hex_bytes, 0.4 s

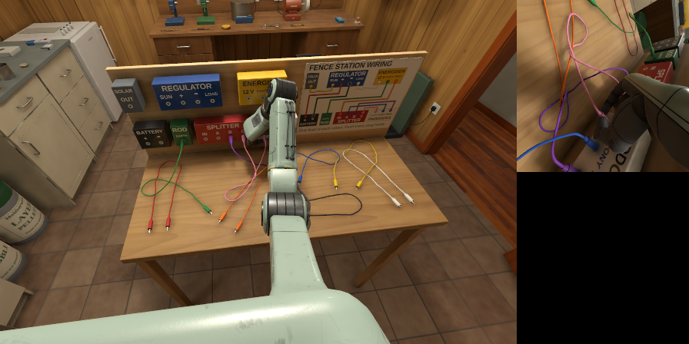R 25 577 687, 29 82 50, -92 38 -10, 0, tips 23 42 129, 25 69 131, 8 54 76, -14 51 68. Base. Head 83 48. Camera 682, 0 74 67, 100 0 0

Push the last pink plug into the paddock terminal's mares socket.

7E780081E800800800FEF80A8437D780D7C17DC800800800800800800800800800800800
